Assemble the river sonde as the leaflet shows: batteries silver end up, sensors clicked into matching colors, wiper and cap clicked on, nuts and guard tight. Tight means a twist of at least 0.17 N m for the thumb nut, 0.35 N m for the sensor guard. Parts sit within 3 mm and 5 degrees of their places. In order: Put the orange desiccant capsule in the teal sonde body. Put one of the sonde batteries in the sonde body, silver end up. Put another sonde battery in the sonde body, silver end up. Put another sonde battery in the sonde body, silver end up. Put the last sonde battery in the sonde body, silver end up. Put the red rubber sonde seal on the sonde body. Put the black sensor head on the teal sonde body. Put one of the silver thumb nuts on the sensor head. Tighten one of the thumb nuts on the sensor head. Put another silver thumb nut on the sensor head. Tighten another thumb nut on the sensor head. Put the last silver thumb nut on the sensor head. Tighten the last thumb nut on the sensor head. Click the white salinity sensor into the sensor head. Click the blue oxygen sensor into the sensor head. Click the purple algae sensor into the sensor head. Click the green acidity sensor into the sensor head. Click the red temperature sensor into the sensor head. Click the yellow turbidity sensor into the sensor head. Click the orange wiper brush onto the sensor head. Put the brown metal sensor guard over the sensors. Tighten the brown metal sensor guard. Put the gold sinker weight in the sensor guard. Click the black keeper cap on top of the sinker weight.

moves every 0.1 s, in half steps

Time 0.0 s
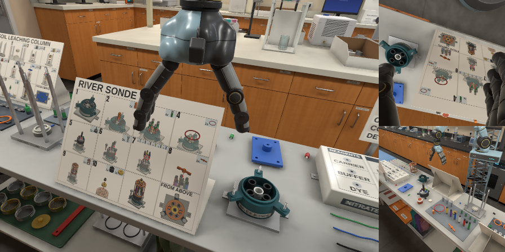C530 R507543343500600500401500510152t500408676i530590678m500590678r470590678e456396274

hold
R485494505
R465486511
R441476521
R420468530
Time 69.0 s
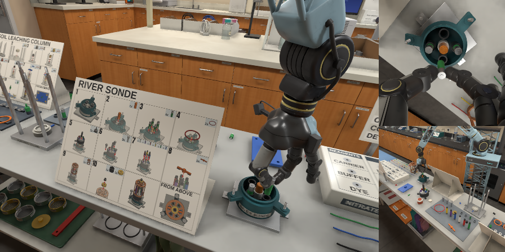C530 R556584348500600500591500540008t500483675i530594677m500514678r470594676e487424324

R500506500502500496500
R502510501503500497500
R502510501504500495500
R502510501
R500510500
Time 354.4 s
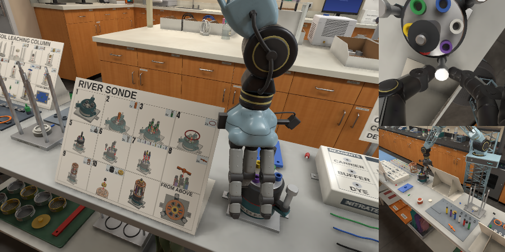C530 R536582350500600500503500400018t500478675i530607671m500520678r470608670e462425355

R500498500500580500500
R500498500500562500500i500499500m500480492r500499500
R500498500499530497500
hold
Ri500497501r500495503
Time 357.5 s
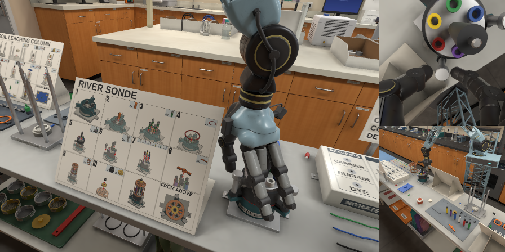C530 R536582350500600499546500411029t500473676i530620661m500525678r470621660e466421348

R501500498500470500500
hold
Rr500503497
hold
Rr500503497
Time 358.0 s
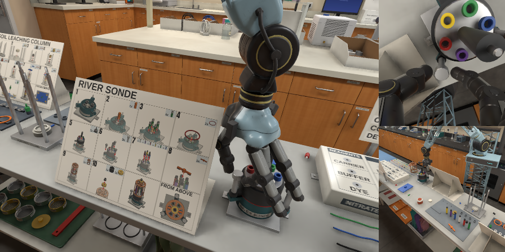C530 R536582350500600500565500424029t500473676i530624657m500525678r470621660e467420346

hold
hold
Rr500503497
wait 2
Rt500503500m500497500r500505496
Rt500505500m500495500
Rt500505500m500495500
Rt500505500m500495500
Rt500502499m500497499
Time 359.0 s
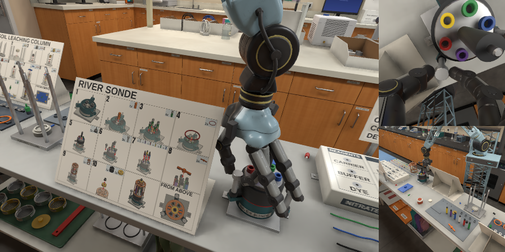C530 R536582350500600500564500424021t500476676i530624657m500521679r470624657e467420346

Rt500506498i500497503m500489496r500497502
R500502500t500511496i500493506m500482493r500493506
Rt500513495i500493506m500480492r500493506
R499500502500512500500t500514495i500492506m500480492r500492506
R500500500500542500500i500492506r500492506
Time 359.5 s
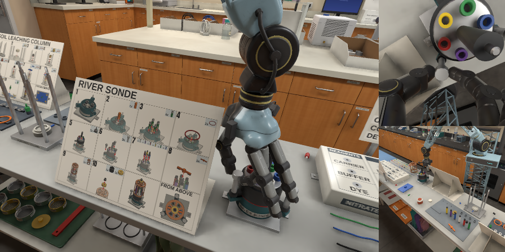C530 R536582350500600500559500419019t500478675i530615665m500520678r470615665e467420346

R500500500500568500500i500492506m500480492r500492506
R500500500500578500500i500492505r500492505
R500500500500580500500i500493505r500492505
R500500500500580500500i500494503r500493504
R500500500500580500500i500496502r500493504
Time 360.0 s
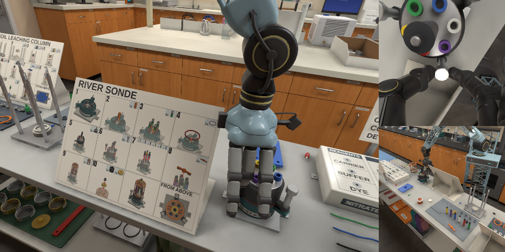C530 R536582350499600500499500400019t500478675i530606672m500520678r470605672e462425355

R500498500501580498500
R500498500501566498500i500496502r500496502
R500498500500536500500
Ri500495502r500497501
hold
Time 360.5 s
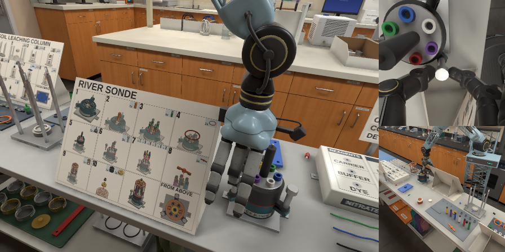C530 R536582350500600500455500411019t500478675i530598675m500520678r470597675e458428361

R500498500500500500500i500496501r500497501
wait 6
Rt500508498m500487496
Rt500501500m500498500
Rt500499500m500501500
hold
Rt500499499m500500499
Rm500500499
Rt500496500i500502499m500503500r500502499
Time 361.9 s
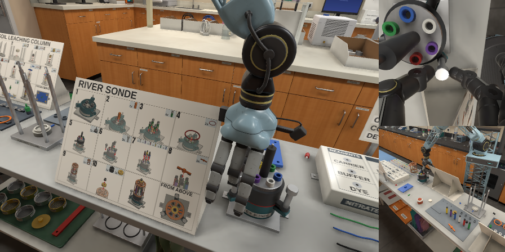C530 R536582350500600500455500411023t500476675i530595676m500522678r470595676e458428361

Rt500497500m500504500
Rt500498500i500503499m500503500r500503498
Rt500499500i500515492m500501500r500514492
R500500500500484500500i500520488r500520488
R500500500500446500500i500519488r500519488
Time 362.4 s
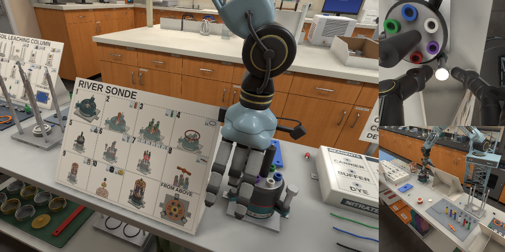C530 R536582350500600500458500409029t500473676i530609668m500526678r470609669e459428360

R500500500500414500500i500514490r500514490
R500498500500400500500i500508493r500509493
R500500500500398500500i500505496
R500498500500396500500
R500498500500406500500r500501499
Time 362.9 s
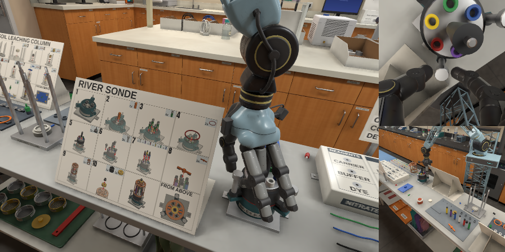C530 R536582350500600499551500414029t500473676i530625657m500526678r470624658e465422350

R500498500502442501500r500501499
hold
hold
R498500499500502500500
Rt500501500m500498500
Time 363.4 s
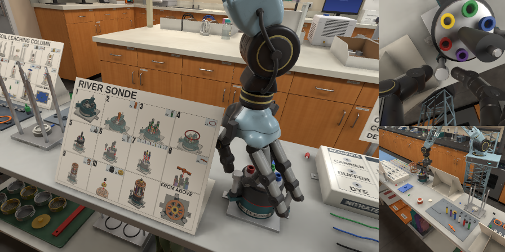C530 R536582350500600500564500424029t500473676i530625657m500525678r470624657e467420346

Rt500505500m500495500
Rt500508500
Rt500504500m500495500
Rt500499500m500499500
R500500500t500504498i500499501m500491497r500497502
Rt500510496i500495505m500484494r500493506
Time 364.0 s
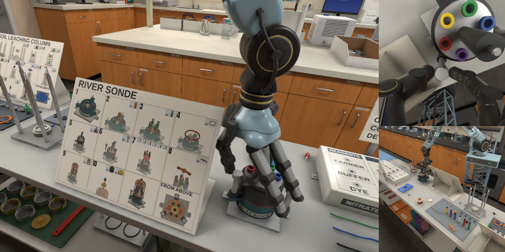C530 R536582350500600500564500423022t500476676i530624657m500521678r470624658e467420346

Rt500514495i500491508m500480492r500492506
R500498500500508500500i500492507r500492506
R500498500500536500500i500492506m500480492r500492506
R500498500500564500500i500492506r500492505
R500498500500578500500r500492505
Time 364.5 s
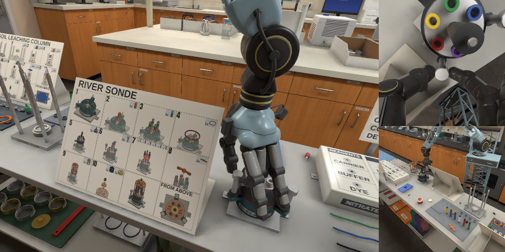C530 R536582350500600500544500410019t500478675i530610669m500520678r470611667e465421349

R500498500500580500500i500498501r500492505
R500498500500578500500r500492505
R500498500498578499500r500492505
R500498500498580499500i500496502r500491504
R500498500500572500500
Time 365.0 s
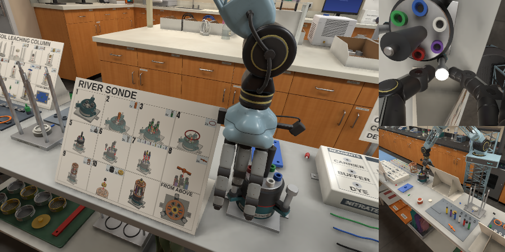C530 R536582350500600500466500406019t500478675i530606671m500520678r470597675e460427359

R500498500500544500500i500495503r500496502
Ri500495503
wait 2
Rt500509497i500499500m500486495
Rt500503499i500501500m500496499
Rt500499500i500502499m500501500
hold
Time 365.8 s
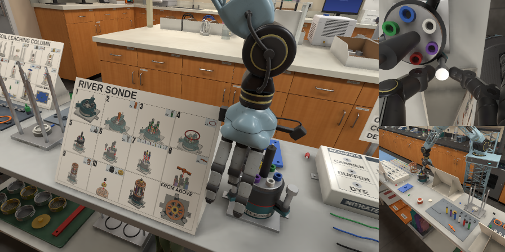C530 R536582350500600500455500411022t500476676i530601674m500522678r470595676e458428361

Rt500499500
Rt500499500m500500499
Rt500497500m500502500
Rm500502500
hold
Ri500510494m500502500r500514493
R500500500500492500500t500499500i500514491r500517491
R500500500500458500500i500517488r500521487
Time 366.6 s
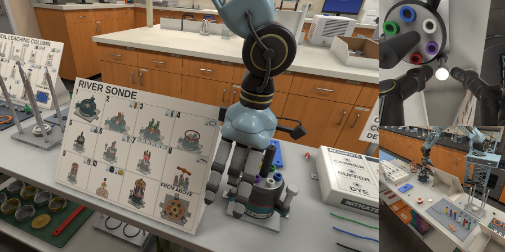C530 R536582350500600500457500410029t500473676i530610669m500525678r470606671e458428361

R500500500500422500500i500513490r500516488
R501500498500404500500r500510492
R498500499500400500500i500505496r500505496
R500500500502398501500r500505496
R500498500502398501500i500502498r500505496
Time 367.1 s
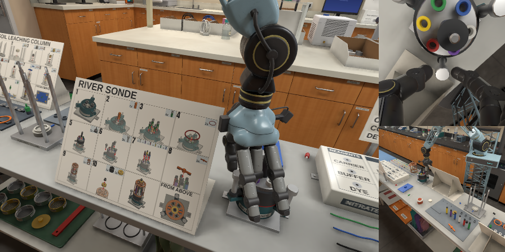C530 R536582350500600500537500407030t500473676i530623658m500526678r470622660e464422350

R500498500500428500500r500503497
R500498500500470500500
R497500501
hold
hold
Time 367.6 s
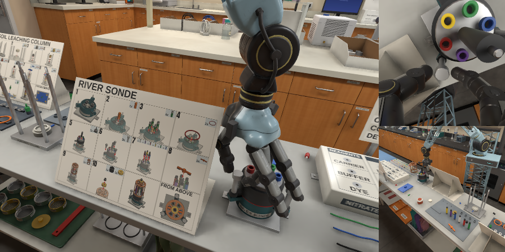C530 R536582350500600500565500424030t500473676i530625657m500526678r470624657e467420346

hold
hold
R500502500
hold
hold
hold
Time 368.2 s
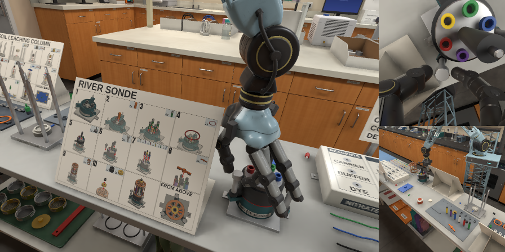C530 R536582350500600500564500423030t500473676i530625657m500526678r470625657e467420346

Rt500502500m500497500
Rt500506500m500494500
Rt500505500m500495500
Rt500505500m500495500
R498500499t500501500m500497499
Rt500506498i500496503m500489496r500496503
Rt500511496i500493506m500482493r500493506
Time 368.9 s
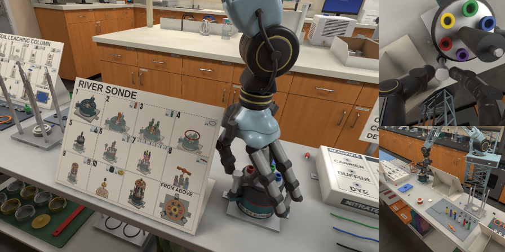C530 R536582350500600500564500423021t500477676i530623658m500521678r470623658e467420346

Rt500513495i500492506m500479492r500492506
R500500500500512500500t500513495i500492506m500479492r500492506
R500500500500542500500i500492506r500492506
R500498500500568500500i500492505r500492505
R498498499500578500500i500492505r500492505
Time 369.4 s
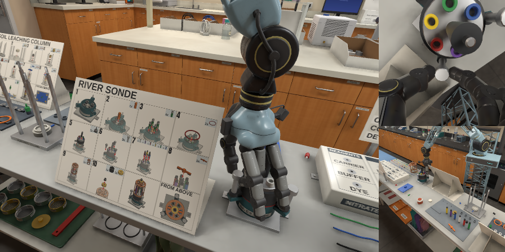C530 R536582350500600500535500406019t500478675i530609668m500520678r470609668e465422349

R498500499500580500500i500492505r500492505
R498500499500580500500i500492505r500492505
R498498499500580500500i500492505r500492505
R498498499500580500500i500492504r500491504
R498500499498566499500
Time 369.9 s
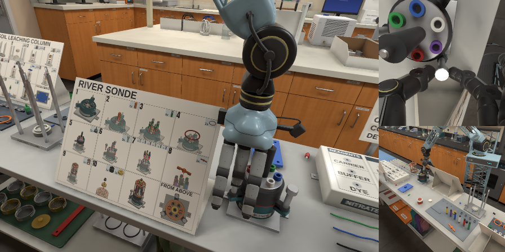C530 R536583350500600500463500407019t500478676i530597675m500520678r470597675e460427359

R498498499498536499500
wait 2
Rt500511496i500499500m500483493
R499500502500500500500t500505499m500493498
Rt500499500i500501500m500500501
Ri500501500m500501500
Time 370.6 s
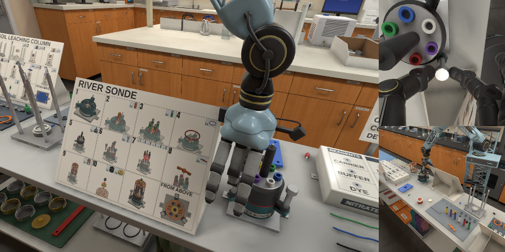C530 R536582350500600500454500411022t500476676i530596676m500522679r470595676e458428362

R498500499t500499500
Rt500499500m500500499
Rt500498500i500502499m500502500r500502499
Rt500496500m500503500
hold
Rt500499500i500511494r500511494
R500500500500496500500i500517490r500519489
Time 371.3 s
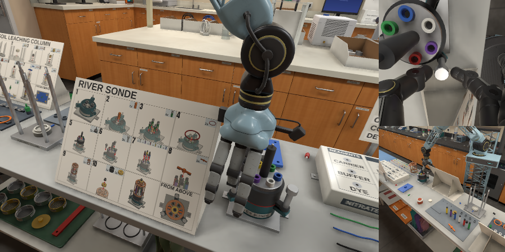C530 R536582350500600500454500411029t500472676i530600674m500525678r470599674e458428361

R500500500500468500500i500518489r500517490
R500500500500430500500i500515489r500512492
R501498498500408500500i500510492r500509494
R500498500502400501500t500499500r500508494
R500498500502398501500i500505496r500506495
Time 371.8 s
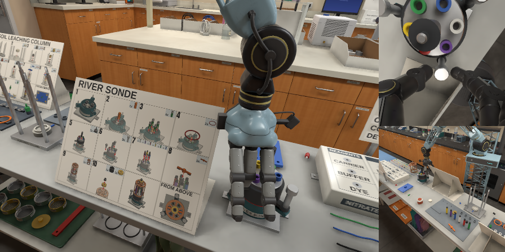C530 R536583350500600500514500401029t500473676i530620661m500525678r470621660e463424353

R500498500500396500500i500505496r500504497
R500500500500418500500i500503497
R499500502500460500500
R500500500i500502498
Ri500504496
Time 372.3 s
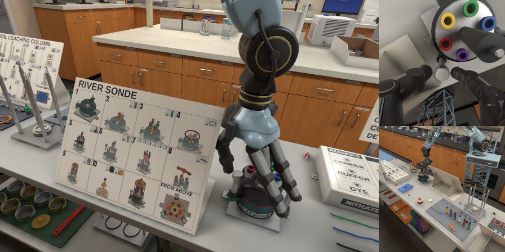C530 R536582350500600500565500424030t500472676i530622660m500525678r470625657e467420346

hold
R500500500500500500500t500504500i500503497m500496500
Rt500507500m500495500
Rt500505500m500495500
Rt500505500m500498500
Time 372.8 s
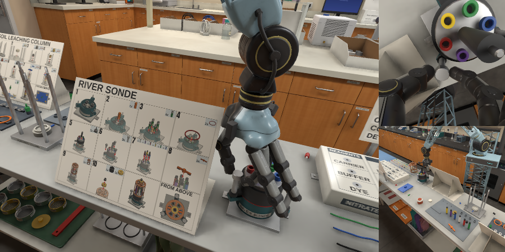C530 R536582350500600500564500424022t500476676i530621660m500522679r470625657e467420346

Rt500502499i500503497m500496498
Rt500507497i500501499m500488495r500497502
Rt500512495i500497502m500481492r500493506
Rt500513495i500494505m500479492r500493506
R498498499500518500500i500493505r500492506
R498498499500548500500i500495503r500492506
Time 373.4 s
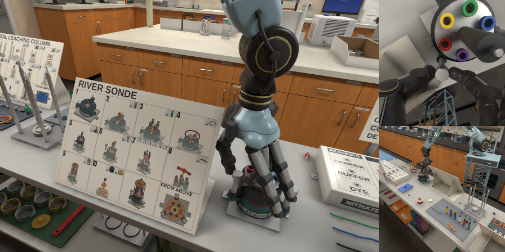C530 R536583350500600500561500421019t500478675i530613667m500520678r470617664e467421347

R498498499500572500500i500496503r500492506
R498498499500580500500i500493504r500492505
R498498499500580500500r500492505
R500498500500580500500i500496502r500493504
R498498499500580500500i500495503r500493504
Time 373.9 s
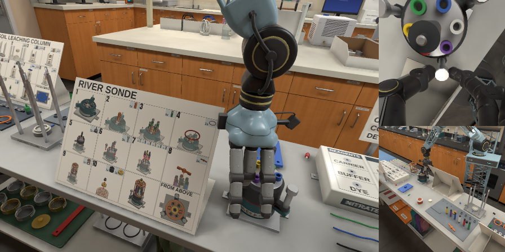C530 R536583350500600500496500400018t500478675i530604672m500520678r470605672e462425356

R498498499500580500500i500494503
R498498499500562500500
R498498499500532500500r500497501
Ri500497501
Ri500497501r500497501
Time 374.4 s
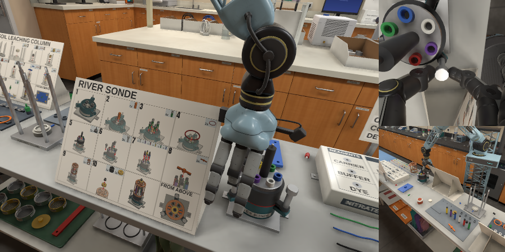C530 R536583350500600500454500411018t500478675i530597675m500520678r470598675e458428361

Ri500497501r500497501
Rt500506498i500499500m500490497r500499500
Rt500499500i500502499m500499500r500502499
Rm500501500
R499500502
Rt500500499m500501500
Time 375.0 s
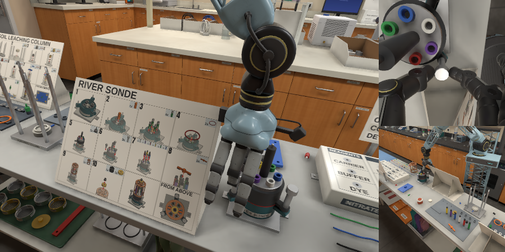C530 R536583350500600500454500411022t500476676i530597675m500522678r470598675e458428361

Rt500499500
Rt500496500m500503500
Rt500497500m500503499
Rt500498500
Ri500513493m500501500r500513493
R501500498500478500500t500499500i500517490r500517490
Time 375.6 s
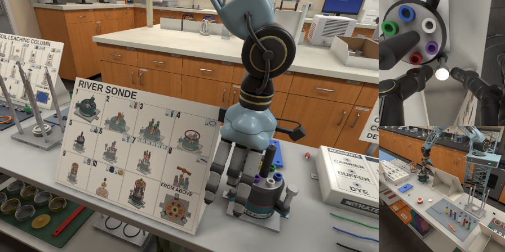C530 R536583350500600500454500411028t500473676i530597675m500525677r470598675e458428361

R498500499500440500500i500516490r500516490
R500498500500412500500i500514490r500514489
R500498500500402500500i500511492r500510492
R500500500500400500500i500508493r500507494
R500500500500398500500i500504496r500504497
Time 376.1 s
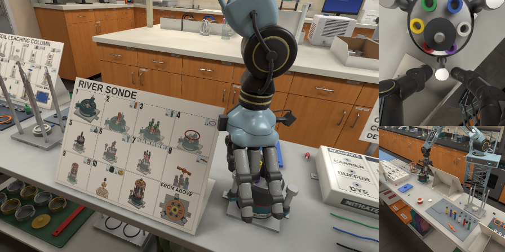C530 R536583350500600500526500404029t500472676i530622659m500525678r470622659e464423352

R501498498500408500500
R500498500502446501500i500502499
R500498500502482501500
hold
hold
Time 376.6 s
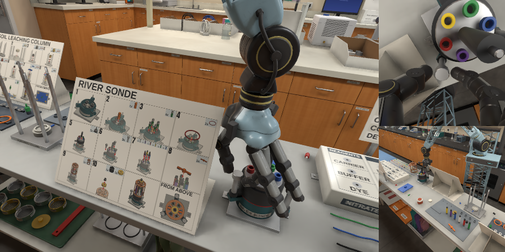C530 R536582350500600500565500424029t500472676i530625657m500525678r470625657e467420346

Rt500502500m500498500
Rt500505500m500495500
Rt500509500
Rt500504500m500495500
Rt500500499m500499500
Rt500504498i500498502m500491497r500498501
Rt500510496i500494505m500484493r500494505
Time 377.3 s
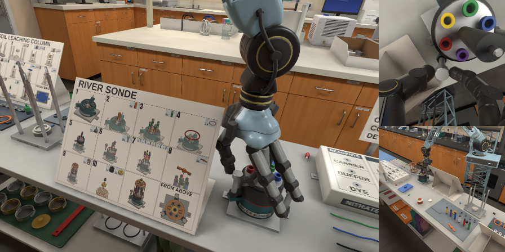C530 R536582350500600500564500423022t500476676i530625657m500522678r470624657e467420346

Rt500513496i500491508m500480492r500493506
R498500499500510500500t500512496i500492506r500492506
R500500500500538500500t500512496i500492506r500492506
R500500500500566500500i500492506r500492506
R500500500498578499500i500492505r500492505
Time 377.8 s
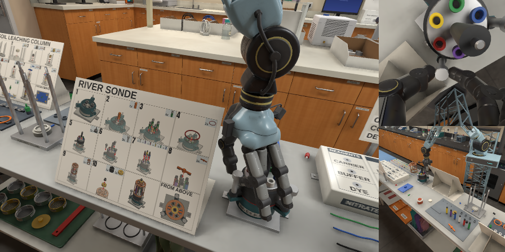C530 R536583350499600500543501410018t500478675i530612667m500520677r470612667e465422349

R500500500498580499500i500493505r500492505
R500500500500580500500i500495503r500492505
R498500499500580500500i500496502r500492505
R498500499500580500500i500499500r500494503
R498500499498570499500i500498501r500497501
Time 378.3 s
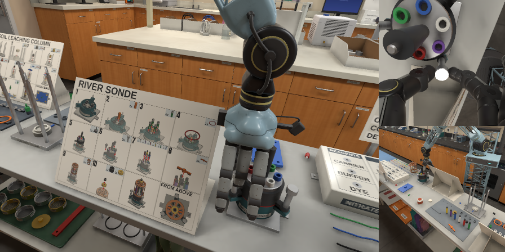C530 R536583350500600500471500404018t500478675i530604673m500520677r470600674e460427359

R500500500498540499500i500496502r500498501
Rr500497501
hold
Ri500497501
Rt500508497i500498501m500487495
Rt500502499i500501500m500497499r500501500
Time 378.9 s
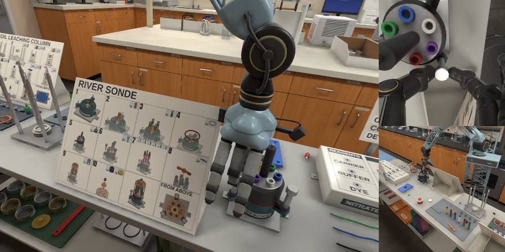C530 R536583350500600500455500411019t500478675i530599675m500520677r470596676e458428362

Rt500499500i500502499m500501500
hold
Rt500499500
Rt500499500m500501500
Rt500497500m500502500
Rt500497500m500503500
Rt500498500i500502499m500502500r500502499
Ri500513492r500514492
R498500499500488500500t500499500i500516490m500501500r500517490
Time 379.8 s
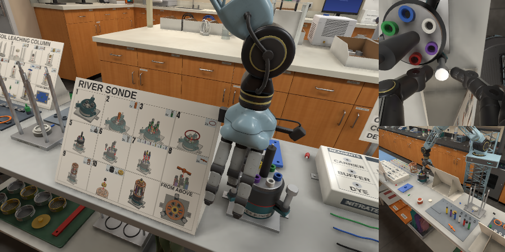C530 R536583350500600500455500410028t500473676i530607670m500524678r470605672e458429362

R498500499500454500500i500516489r500516490
R500500500502420501500i500512491r500514490
R503498499502404501500i500509493r500511491
R500498500500400500500
R499498502500398500500
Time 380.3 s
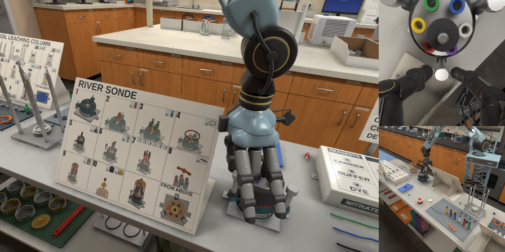C530 R536583350500600500530500405029t500473676i530624658m500525678r470623658e463423353

R500498500500400500500i500501499r500502498
R501498498502434501500
R500500500502474501500
R497500501500496500500
hold
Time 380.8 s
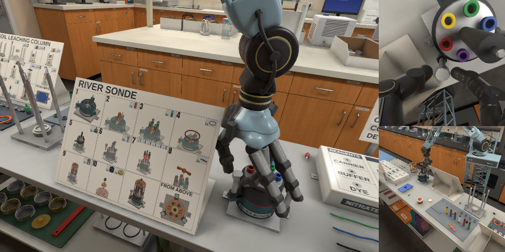C530 R536583350500600500565500424029t500473676i530625657m500525678r470625657e467420346

Rt500501500m500499500
Rt500504500m500496500
Rt500508500m500492500
Rt500504500m500496500
Rt500501500m500501500
Rt500503498i500498501m500493497r500498502
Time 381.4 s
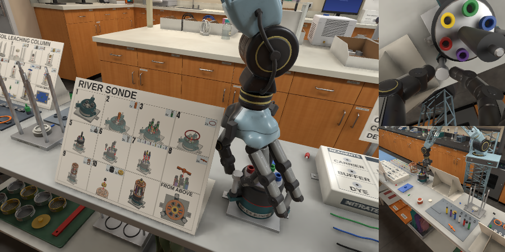C530 R536582350500600500564500423023t500476676i530625657m500522678r470625657e467420346

Rt500509497i500495505m500485494r500493506
Rt500513495i500493506m500479492r500493506
R500500500500504500500i500492506r500492506
R500500500500530500500i500492506r500492506
R500500500500558500500i500492506r500492506
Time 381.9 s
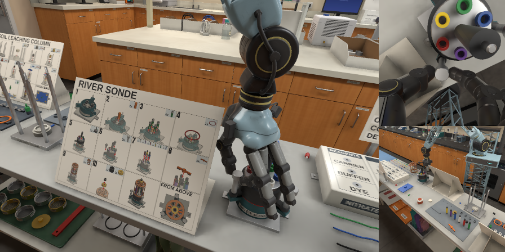C530 R536583350500600500553500415019t500478675i530614666m500520677r470614666e466421347

R500500500500576500500i500492505r500492505
R500500500500580500500i500492505r500492505
R500500500500580500500i500492505r500492505
R500500500500580500500i500492505r500492505
R500498500500580500500i500492504r500493504
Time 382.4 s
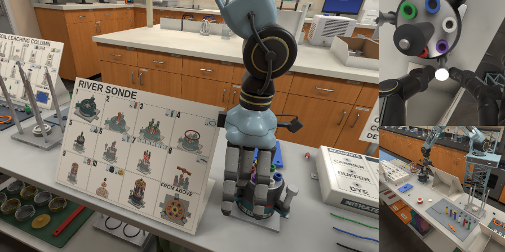C530 R536583350500600500490500401019t500478675i530603673m500520677r470603673e461425357

R500498500498576499500
R500500500498550499500
Ri500497501r500498500
hold
Rr500498501
Rt500510497m500485495r500498501
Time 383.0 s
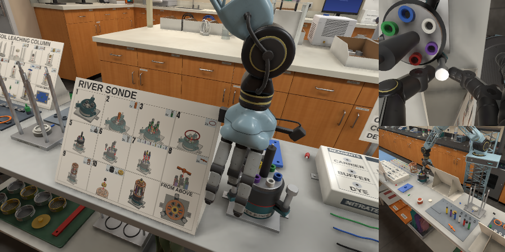C530 R536583350500600500455500411019t500478675i530595676m500520677r470597675e458429362

Rt500504499m500494498r500499500
Rt500499500i500501500m500501500r500501500
Rr500502499
R500500500t500499500
Rt500499500m500500499
Rt500498500m500502500
Rt500498500m500502500
R500500500500496500500
R500500500500466500500t500499500i500510494r500510495
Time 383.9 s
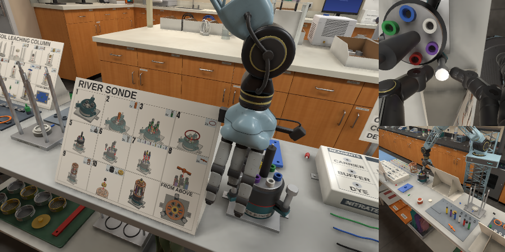C530 R536583350500600500458500409026t500474676i530596676m500524677r470597675e458429362

R500500500500428500500t500499500i500517490m500501500r500516490
R500498500502406501500t500499500i500521486r500516490
R500498500502400501500t500499500i500517488m500501500r500515490
R498500499500398500500t500499500r500510493
R498500499500396500500i500506495r500508493
